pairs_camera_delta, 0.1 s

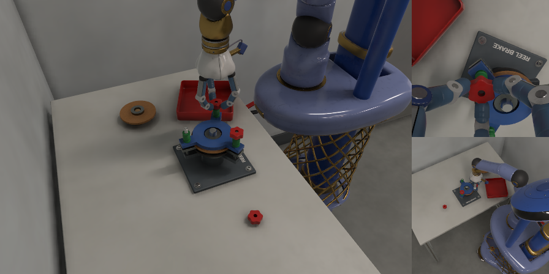R 23 -87 822, 1 73 69, 24 66 -71, 25, tips 0 -21 146, 19 12 146, -14 10 145. Camera 647, -1 -73 -69

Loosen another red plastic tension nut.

position x=+4 y=-1 z=+1 rotation rx=-0.3 ry=-20.2 rz=-19.5 grip=-15 thumb thumb_x=+0 thumb_y=+15 thumb_z=-7 index index_x=-15 index_y=-22 index_z=-12 middle middle_x=+12 middle_y=-3 middle_z=-5
